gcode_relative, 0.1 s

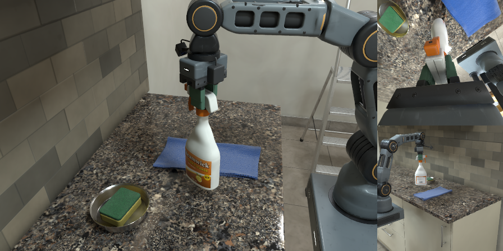R 492 95 293, 0 0 -100, -58 -82 0, 24. Camera 371 699 602, 22 -83 -52, -97 -24 -2

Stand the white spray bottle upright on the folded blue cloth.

G91 G1 X2.3 Y-22.3 Z-0.2 A-0.2 B0.0 C6.4 S0.0
